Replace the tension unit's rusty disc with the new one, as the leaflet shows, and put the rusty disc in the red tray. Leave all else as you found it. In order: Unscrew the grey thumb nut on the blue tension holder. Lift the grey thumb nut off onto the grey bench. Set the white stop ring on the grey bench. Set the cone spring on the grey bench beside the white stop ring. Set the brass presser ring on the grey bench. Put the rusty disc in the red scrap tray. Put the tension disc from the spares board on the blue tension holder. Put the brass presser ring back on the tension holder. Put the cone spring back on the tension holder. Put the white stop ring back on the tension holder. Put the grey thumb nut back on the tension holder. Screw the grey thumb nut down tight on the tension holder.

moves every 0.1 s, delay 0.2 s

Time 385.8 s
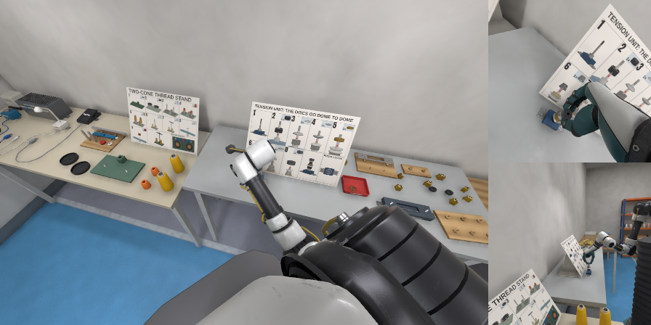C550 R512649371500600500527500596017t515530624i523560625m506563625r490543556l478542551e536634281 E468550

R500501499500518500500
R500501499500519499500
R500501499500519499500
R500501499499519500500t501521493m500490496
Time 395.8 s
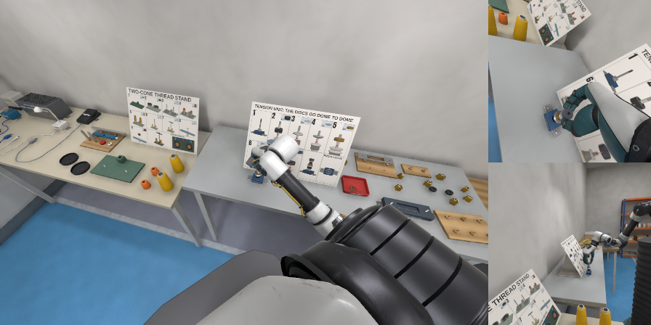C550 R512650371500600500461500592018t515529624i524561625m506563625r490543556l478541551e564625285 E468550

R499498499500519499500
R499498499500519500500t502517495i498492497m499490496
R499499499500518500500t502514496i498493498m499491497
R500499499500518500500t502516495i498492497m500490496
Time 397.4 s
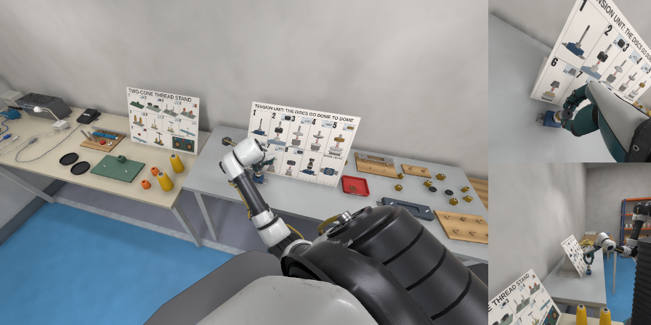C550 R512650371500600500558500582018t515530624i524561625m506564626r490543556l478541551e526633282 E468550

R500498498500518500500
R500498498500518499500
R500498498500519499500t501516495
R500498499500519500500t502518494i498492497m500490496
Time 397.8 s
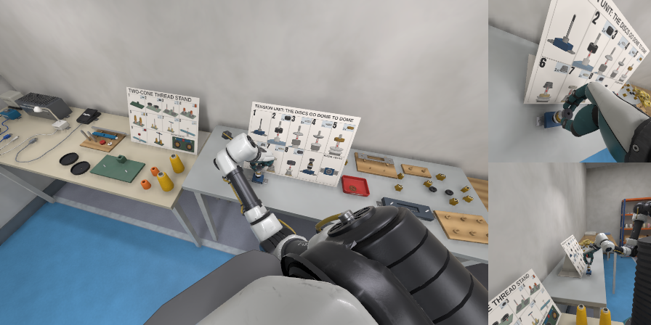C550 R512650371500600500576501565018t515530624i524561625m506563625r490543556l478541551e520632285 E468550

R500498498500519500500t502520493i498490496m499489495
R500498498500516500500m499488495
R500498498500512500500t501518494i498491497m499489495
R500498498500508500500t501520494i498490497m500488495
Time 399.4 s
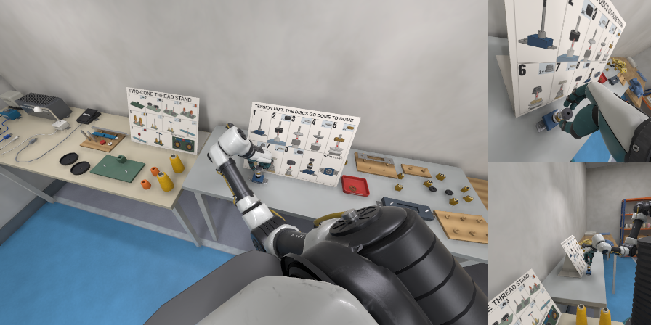C550 R512650371500600500594500534032t516523625i525569625m506571625r490542557l478541552e515629292 E468550

Rr500501505l500500502
Rl501500502
R499498499500496500500r500501503
R499498499500489500500t499501500r500500502
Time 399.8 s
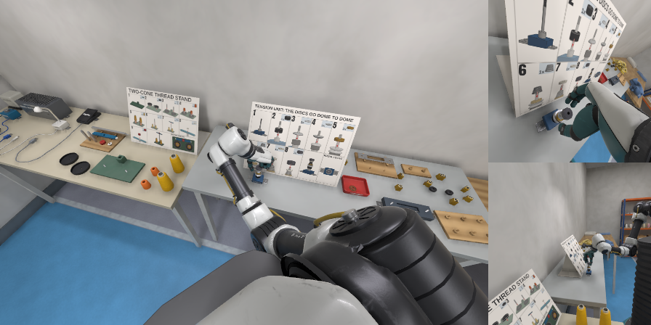C550 R512650371500600500594500534043t515518625i524576625m506575625r490541562l478539556e515629292 E468550

R500498499500478500500l500500502
R500499498500468500500
R500499498500462500500r500499501
R500499499501460500500l500500501
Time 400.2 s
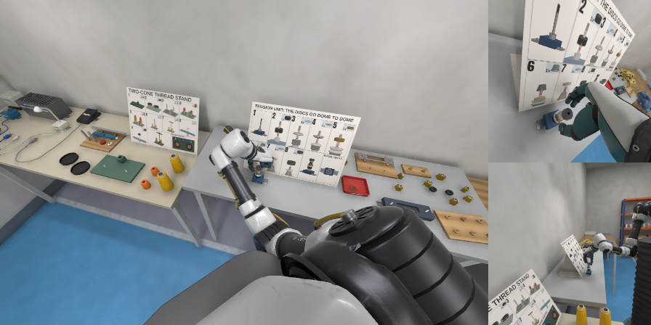C550 R512650372500600499585501552042t515518625i524575625m506575625r490541565l479539558e516630290 E468550

R500498499501461500500
R500498499500461500500
R500498499500460500500
R500498499500460500500
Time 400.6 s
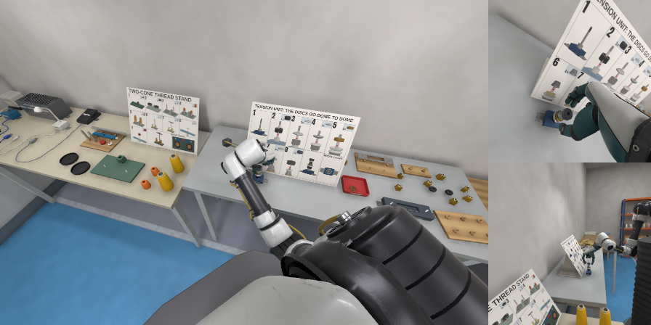C550 R512650372501600499546500589042t515519625i524575625m506575625r490540566l479539559e527634282 E468550

R499498499500460501500
R499498500500460501500
R499499500500460501500
R499499499500460500500
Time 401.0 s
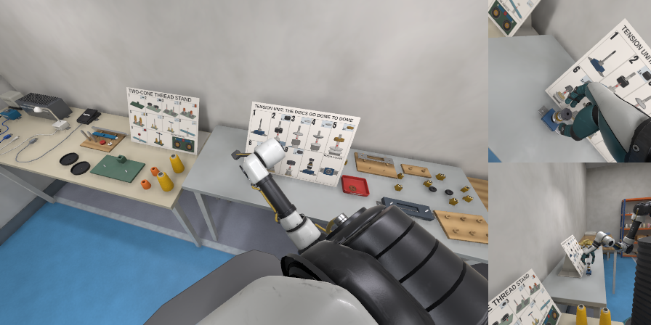C550 R513650372501600500492500600042t515519625i524575625m506575625r490540566l479539559e545632281 E468550

R499499499499460500500
R500498500499460501500
R500499500499460501500
R500498500500460501500
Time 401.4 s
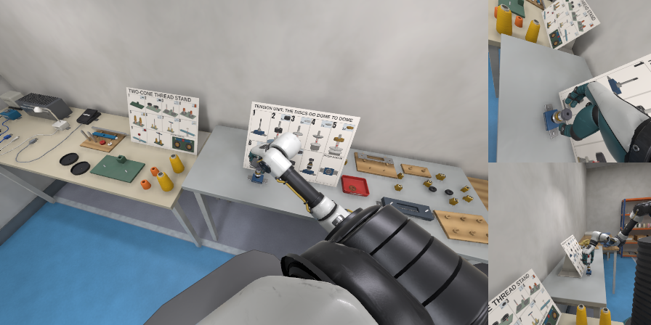C550 R512650372502600500440501580042t515519625i524575625m506575625r490540566l479539559e567623287 E468550

R499498500500460501500
R499499501499460500500
R499499501499460500500
R499498500499460500500
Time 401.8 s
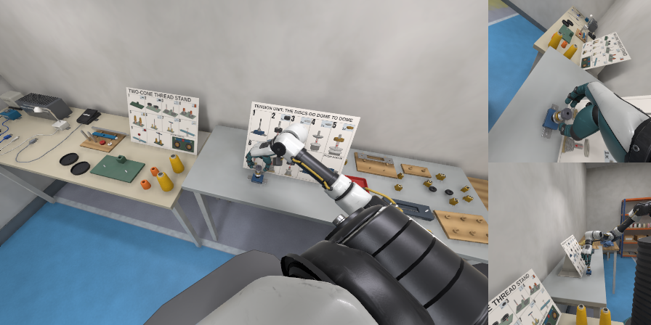C550 R512650372501600501407501537042t515519625i524575625m506575625r490540566l479539559e577611297 E468550

R500498500500464500500
R499498499500471500500
R500499498500481500500
R501498497
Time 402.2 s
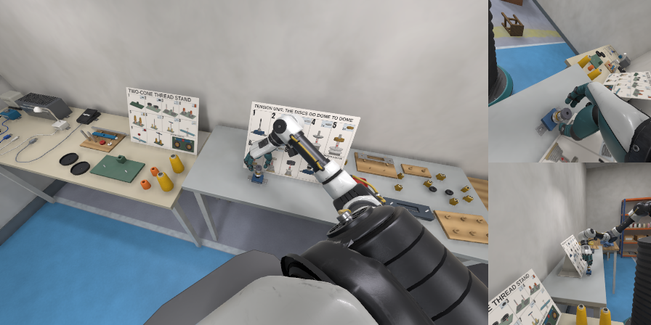C550 R512650372501600501401501486042t515519625i524575625m506575625r490540566l479539559e570611306 E468550

R501498497
R501498498500500500500
hold
hold
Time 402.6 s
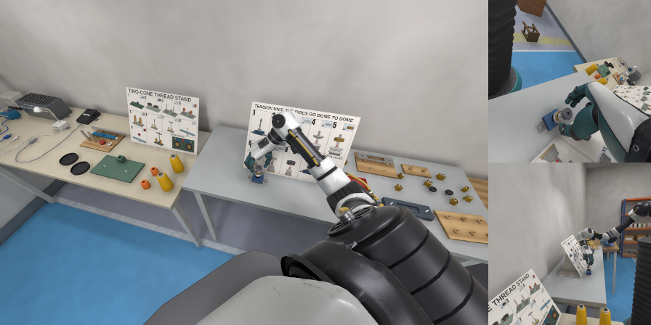C550 R513650372501600501403501475042t515519625i524575625m506575625r490540566l479539559e566611308 E468550

Rt500505500i500495500m500495500
hold
Rt500505500i500495500m500495500
Rt500505500i500495500m500495500
Rt500505500i500495500m500495500
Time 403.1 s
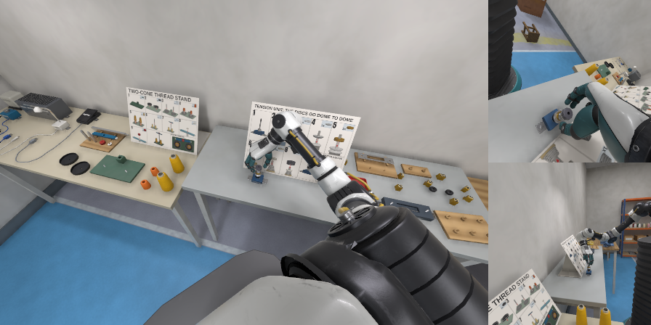C550 R513650372500600501403500475035t515522625i524572625m506572625r490540566l479539559e566611308 E468550

Rt500505500i500495500m500495500
Rt500505500i500495500m500495500
Rt500505500i500495500m500495500
Rt500500499i500494500m500500499
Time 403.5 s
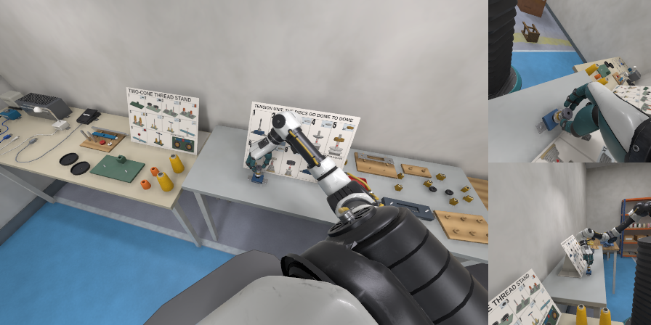C550 R513650372500600501403500475023t515527625i524566625m506566625r490540566l479539559e566611308 E468550

Rt500506498i500498499m500497498
Rt501515496i499495498m499493497r500500498l500501498
Rt502521494i498492497m499490497r500500497l501500497
Rt501516496i498493498m500492498l501501497
Rm500492497r500500497l501501498
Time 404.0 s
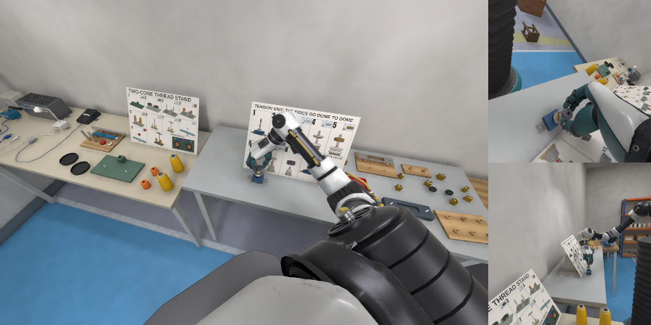C550 R513650372500600501403500475019t515529624i524563625m506564625r490540565l478539559e566611308 E468550

Rr500500497l500500498
Rl500500498
Rt501515495r500500497l500500498
hold
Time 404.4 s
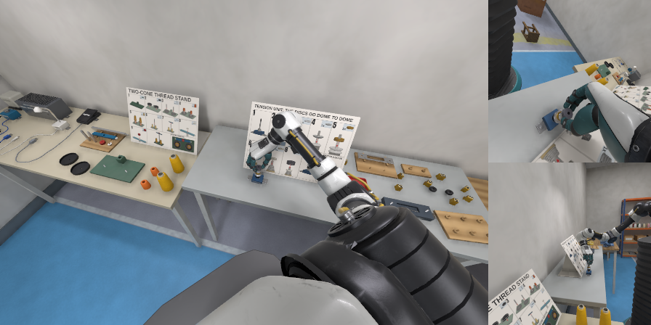C550 R513650372500600501403500475018t515530625i523563625m506564625r490540561l479540555e566611308 E468550

R499498499500503500500r500501497l500501498
R498498499500507500500
R498498499500513500500
R499499499500516500500r499501499l500501498
R499499499500518500500
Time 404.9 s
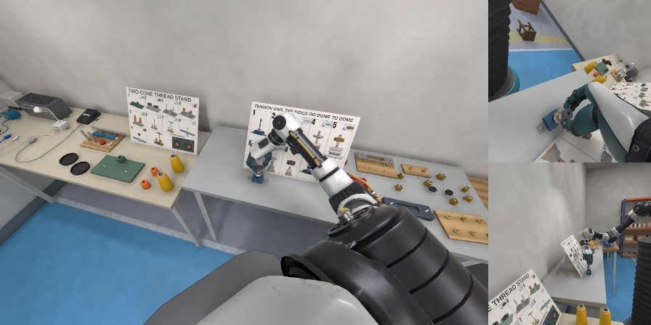C550 R513650371500600500402500481018t515530624i523562625m506564625r490541557l479541552e567611308 E468550

R499498499500518500500
R499498499500519500500r500501499
R499499499500519500500
R499498499501518500500
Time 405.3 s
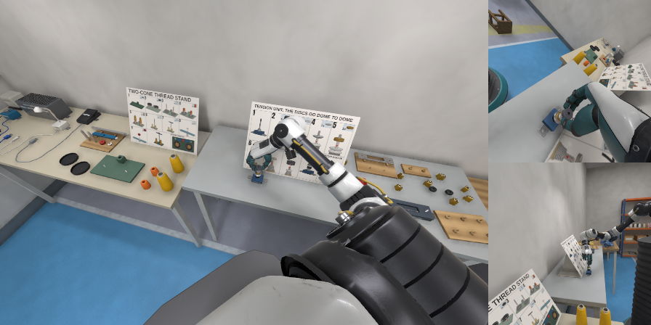C550 R513650371500600500400500505018t515530624i523562625m506564625r490542557l478542551e573610304 E468550

R499498499501518500500
R499498499500518500500
R499498499500519500500
R499498500500518499500
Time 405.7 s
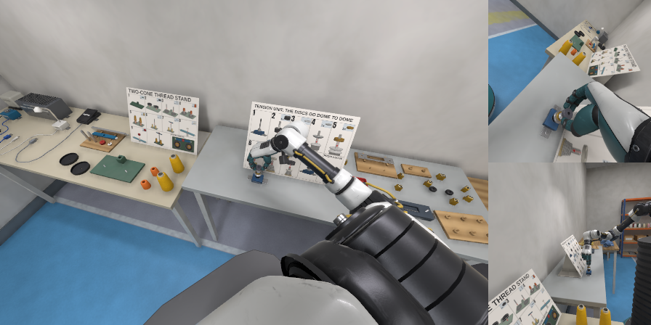C550 R513650371500600500405500530018t515530624i523562625m506564625r490542556l478542551e578610299 E468550

R499498499500518499500
R499498500500518500500
R499499500501519500500
R499499500501519500500
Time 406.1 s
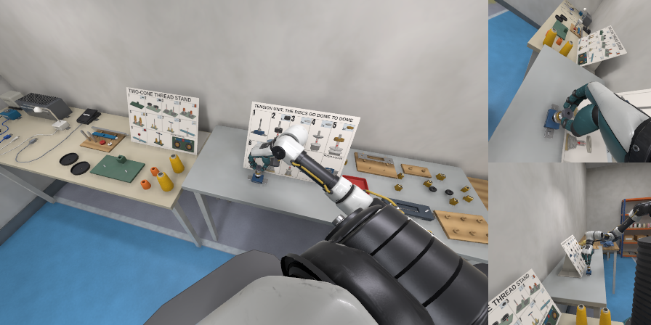C550 R513650371501600500415501553018t515530624i523562625m506564625r490542556l478542551e578612295 E468550

R499499500500518499500
R499499500500518499500
R499499500500518499500
R500499500500519500500
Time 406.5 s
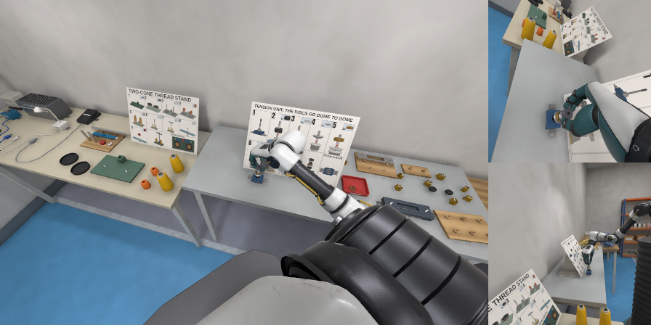C550 R512650371500600500431500573018t515530624i523562625m506564625r490542556l478542551e575617291 E468550

R500499500500518500500
R499499500500518500500
R499499499500518499500
R499499499500519499500
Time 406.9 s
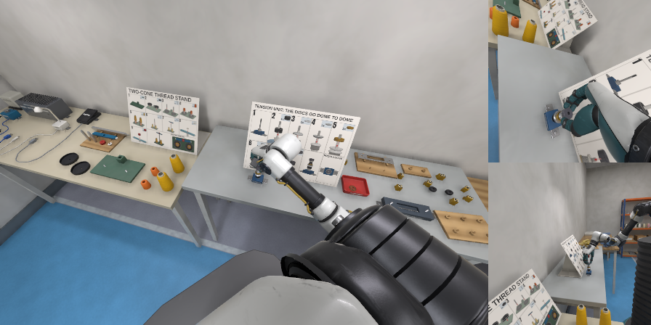C550 R513650371500600500452500588018t515530624i523563625m506564625r490542556l478542551e568623287 E468550

R499499500500519499500t500515495
R499499500500519500500
R500498499500518500500
R500498499500518499500
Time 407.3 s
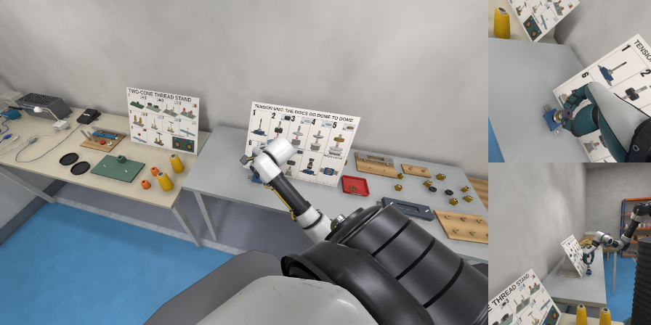C550 R512650371500600500476500597018t515530624i523562625m506564625r490542556l478542551e557629283 E468550

R500498500500518499500
R499499499500518499500t501517495i499491497m500491497r500501500
R500499499500518500500
R500498499500519500500t501518494m499490496
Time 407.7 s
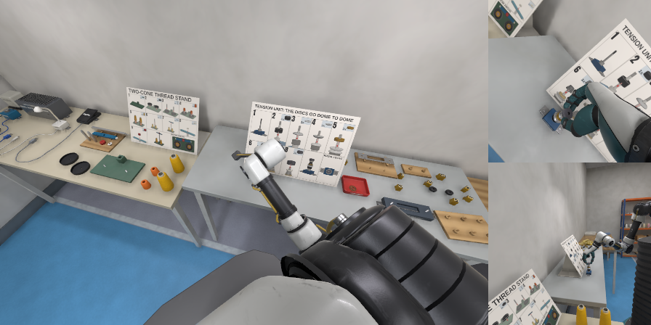C550 R512650371500600500501500600018t515530624i523562625m506564625r490542556l478542551e546632281 E468550

R500498499500519500500
R499498499500518499500t501519494
R499498499500518499500t501521494i498491497m500489496
R500498499500518500500
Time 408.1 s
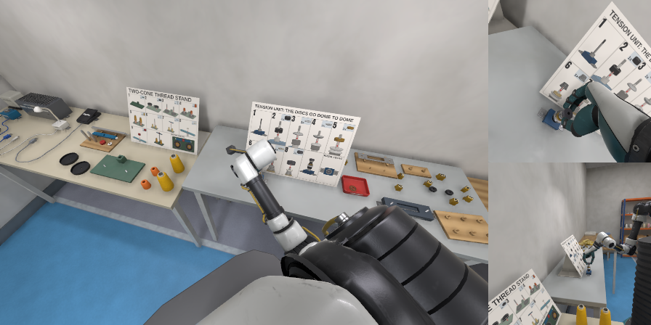C550 R512650371500600500527500596018t514530624i524562625m506564625r490543556l478542551e536634280 E468550

R500498499500519500500
R500498499500518500500t502520493
R500498499500518500500
R500498499500518500500
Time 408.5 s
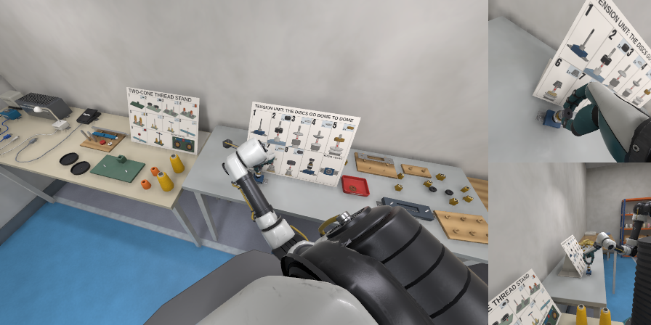C550 R512650371500600500550500587017t514531624i523562625m507564626r490543556l478542551e528634281 E468550

R500499499500518499500
R500499499500518499500
R500499499500518500500
R500499499500518500500
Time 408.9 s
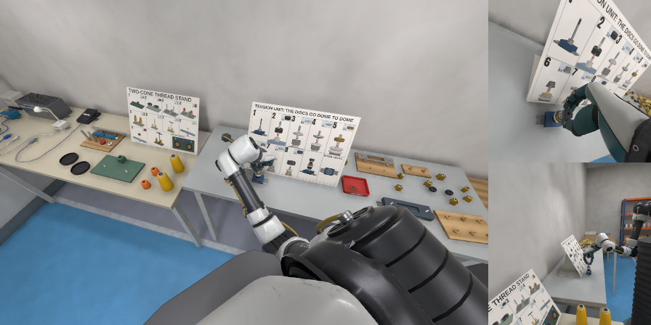C550 R512650371500600500570500572017t514531624i523562625m507564626r490543556l478542551e522633284 E468550

R500498499500519500500
R500498499500519500500
R501499499500518500500
R501499499500515500500
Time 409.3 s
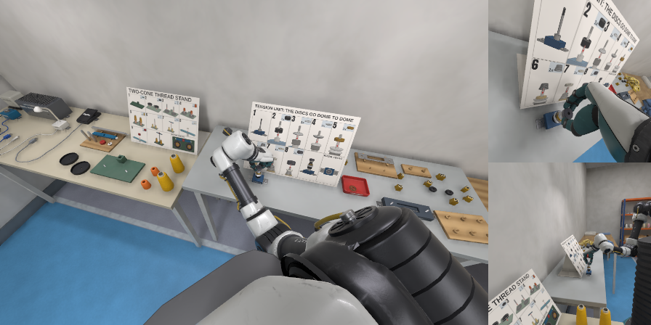C550 R512650372500600500586500551017t514531624i523562625m507564626r490543556l478542551e518631288 E468550

R500498499500511500500
hold
R500498498500502500500
Rt503521493i499491497m499489495
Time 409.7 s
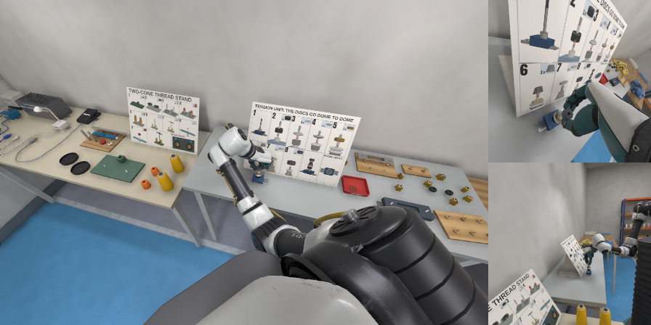C550 R512650372500600500594500534017t514530624i523562625m507564625r490543556l478542551e515629292 E468550

hold
hold
Rt501511497i499496499m500494498
Rt499500500i499500500m501500500
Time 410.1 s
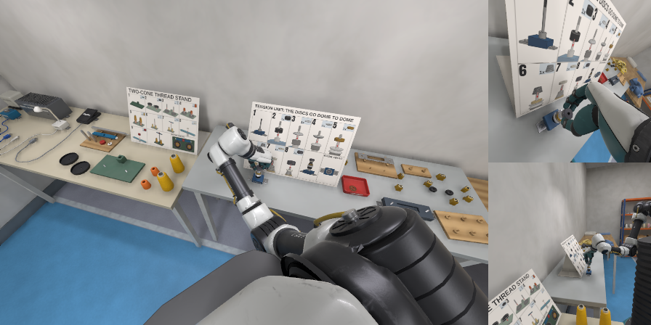C550 R512650372500600500594500534017t515530624i524562625m506564625r490543556l478542551e515629292 E468550

Rt500498500i500502500m500502500
Rt500496500i500504500m500504500
R500499499t500490500i500511500m500510500r500499502l500499501
Rt500488500i500512500m500510500r500500504l501498505
Rt500493500i500508500r500499504l500499504
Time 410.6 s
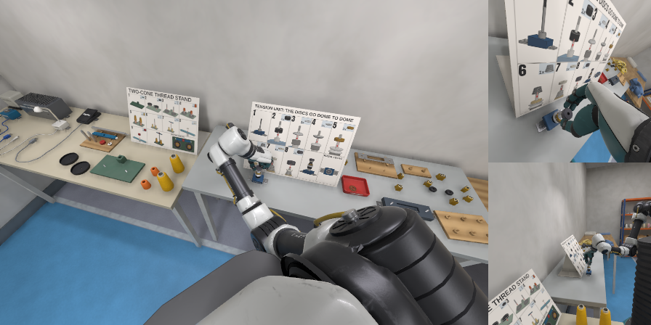C550 R512650371500600500594500534024t514527625i524565625m507567625r490543556l478542551e515629292 E468550

Rl501498504
Rr500497504l500499504
Rr500498505l500499504
R499498499500496500500m500499500
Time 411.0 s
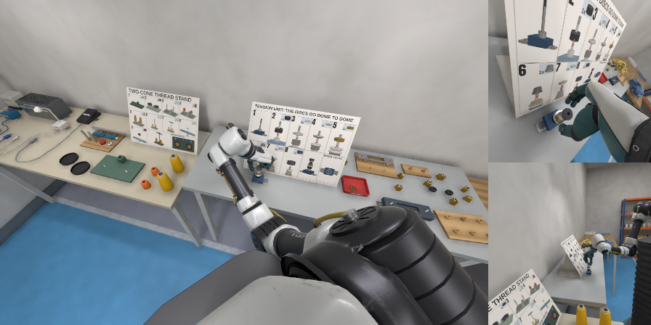C550 R512650372500600500594500534043t514518625i524575625m507576625r490542561l479539556e515629292 E468550

R499498499500488500500
R500498499500478500500r500500501l501500501
R500499498500469500500r500500501
R500498498500463500500
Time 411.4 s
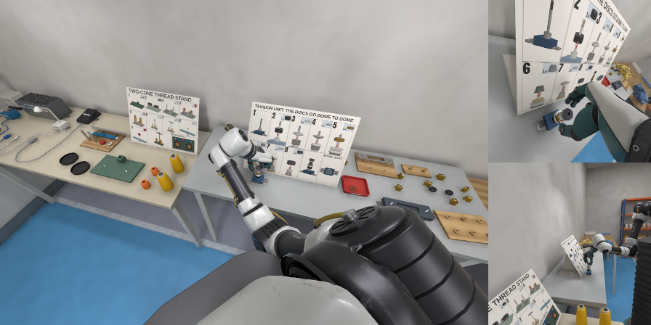C550 R512650372500600499590500544042t514518625i524575625m507575625r490540565l478539559e515629291 E468550

R500498498500460500500
R500498499501460500500
R500499499501460500500
R500499499500460500500
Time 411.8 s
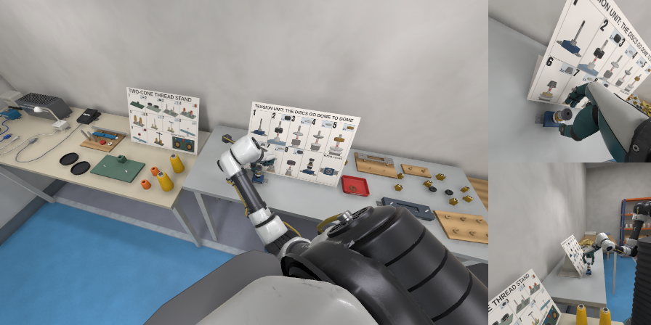C550 R513650372500600499558501582042t514518625i524575625m507575625r490540566l479539560e524633284 E468550

R499498499500459500500
R499498499500460501500
R499499499500460501500
R499499499499460501500
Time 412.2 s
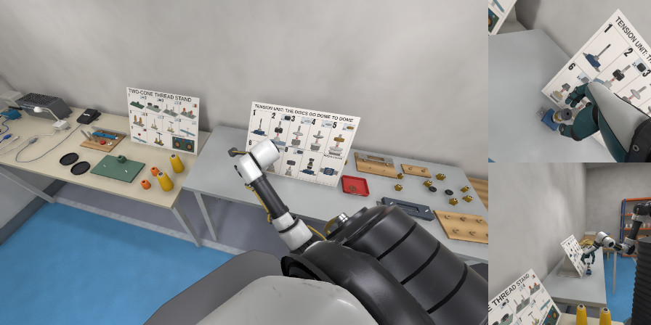C550 R513650372501600500505500600042t514518625i524575625m507575625r490540566l479539560e540633281 E468550

R499498499499459500500
R499498499500460501500
R499499500500461501500
R500499500499461501500
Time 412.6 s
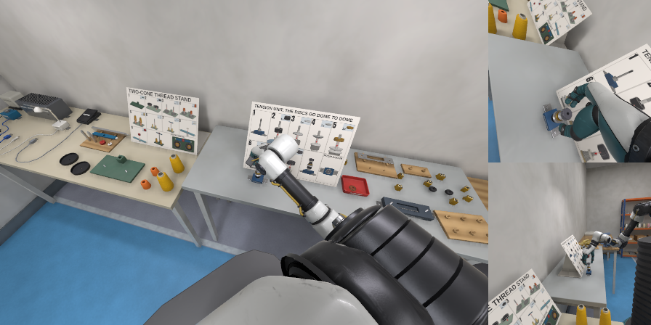C550 R512650372502600500451501587042t514518625i524575625m507575625r490540566l479539560e563626286 E468550

R500498500499460500500
R500498500500460500500
R499498500500460501500
R499498501499460501500
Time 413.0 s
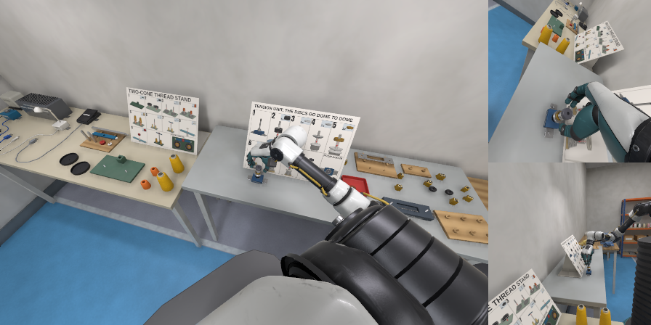C550 R512650372502600500413501549042t514518625i524575625m507575625r490540566l479539560e577613294 E468550

R499498501499460500500
R499499501499464500500
R499499500500471500500
R500498499500481500500
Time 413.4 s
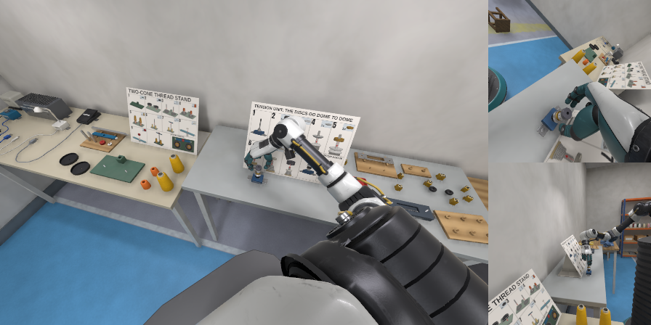C550 R512650372501600501400501497042t514518625i524575625m507575625r490540566l479539560e572611304 E468550

R501498497500491500500
hold
hold
hold
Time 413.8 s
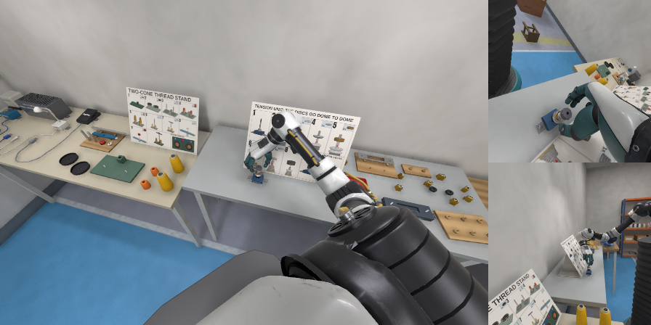C550 R513650372500600501403500474042t514518625i524575625m507575625r490540566l479539560e566612308 E468550

Rt501506500i500495500m500495500
hold
Rt500506500i500495500m500495500
Rt500505500i500495500m500495500
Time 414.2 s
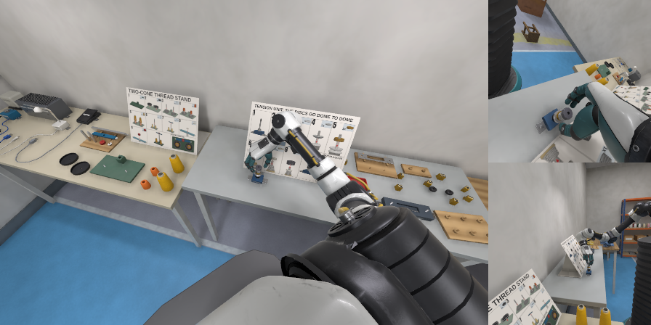C550 R513650372500600501403501474037t515520625i524573625m507572625r490540566l479539560e566612308 E468550

Rt500505500i500495500m500495500
Rt500505500i500495500m500495500
Rt500505500i500495500m500495500
Rt500505500i500495500m500494500
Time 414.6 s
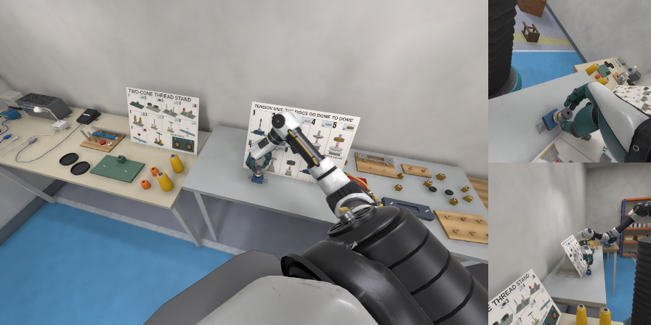C550 R513650372500600501403501474024t515527625i524566625m507566625r490540566l479539560e566612308 E468550

Rt500500499i500495500m500500499
Rt500507498i500498499m499497498
Rt501515496i499495498m499493497r500500498l500500498
Rt502521494i498492497m499490497r500500497
Rt501516495i499493497m500492497l501500497
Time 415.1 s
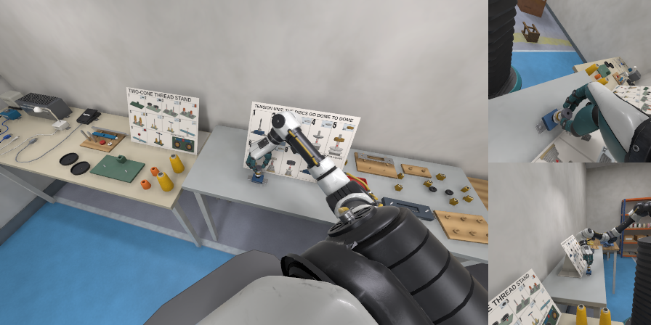C550 R513650372500600501403501474020t515529624i524563626m506564625r490540566l479539560e566612308 E468550

Rt501516495i499492498r500500497
Rm500492497r500500497l501501497
Rr500500497
Rt501517495i498492497r500500497l500500498
Rr500500497l500500498
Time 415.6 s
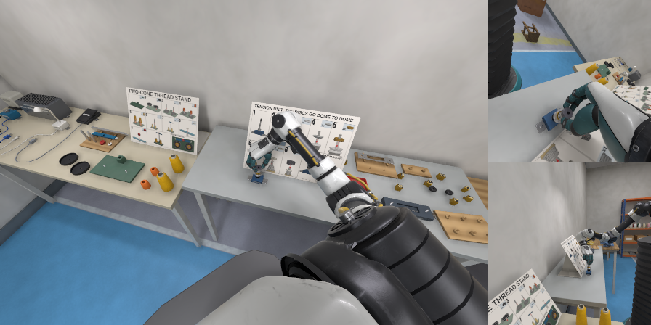C550 R513650372500600501403501474017t515530624i524562625m506563625r490540562l480539556e566612308 E468550

Rt501518494m500491497l500500498
R500498498i499491497r500501498l500501498
Rt501519494
Rm500491496l500501499
Rt502521493i498490497m500489496r499501499l500501499
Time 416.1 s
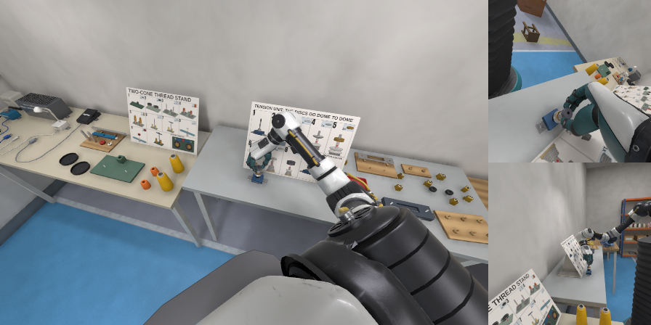C550 R513650372500600501403501474017t515530624i524562625m506563626r490540558l479540552e566612308 E468550

hold
Rr500501499l500501499
Rr500502499
R499498498500503500500
R499498498500507500500
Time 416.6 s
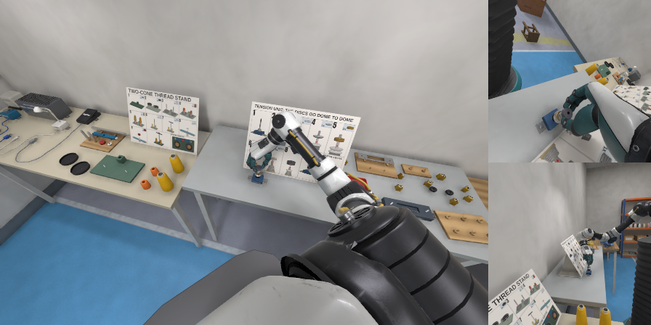C550 R513650372500600501403500475017t515531624i524562625m506563626r490542556l478542551e566611308 E468550

R499498498500513500500
R500498498500516500500
R499498498500518500500
R499498498500518500500
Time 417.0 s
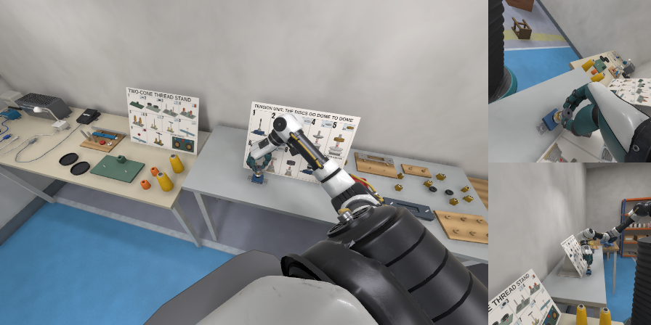C550 R513650371500600500401500486017t514531624i524562625m506563626r490543556l478542551e568611307 E468550

R499498498500519500500
R499498498500519500500t505522493m499489495
R499498498500519500500
R499498498500519500500
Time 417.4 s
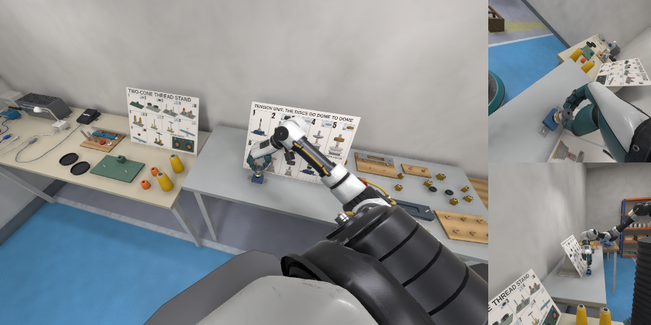C550 R513650371500600500401500512017t513531624i524562625m506564626r490543556l478542551e574610302 E468550

R499498498501518500500
R499498498501518500500
R499498499500519499500
R499498499500519499500
